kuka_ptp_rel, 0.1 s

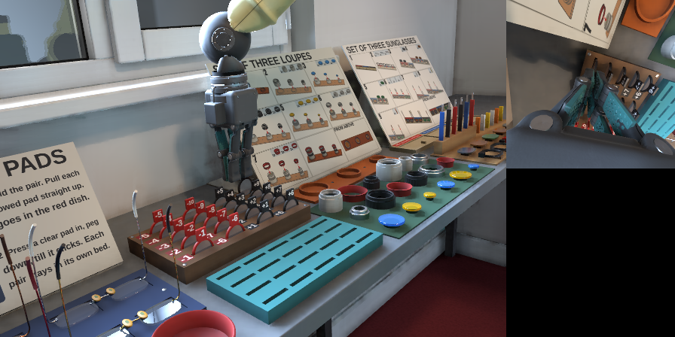R joints 142 14 27 104 -35 -50 -46, 729 -103 55, 0 0 -100, -99 10 0, 3. Torso joints 405. Camera 198 463 294, 63 -72 -30, -77 -64 -8

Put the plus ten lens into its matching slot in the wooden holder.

PTP_REL {A1 -0.17, A2 -0.07, A3 -0.15, A4 0.17, A5 -0.14, A6 0.43, A7 0.10}
GRIP(0.0)
